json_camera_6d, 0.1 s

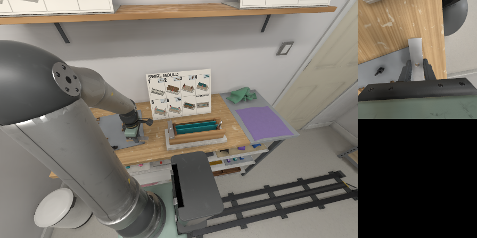R -224 103 685, -5 67 74, 2 74 -67, 25. Base. Head -100 48. Camera 1526, 0 -67 -74
{"arm": {"position": [-0.224, 0.103, 0.685], "rotation": [0.999, 0.020, 0.047, 0.017, 0.742, -0.670], "gripper": 0.025}, "base": [0.000, 0.000, 0.000], "head": [-1.745, 0.838]}

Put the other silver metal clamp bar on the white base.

{"arm": {"position": [-0.222, 0.077, 0.657], "rotation": [0.997, 0.073, -0.024, -0.070, 0.741, -0.668], "gripper": 0.001}, "base": [0.000, 0.000, 0.000], "head": [-1.744, 0.838]}
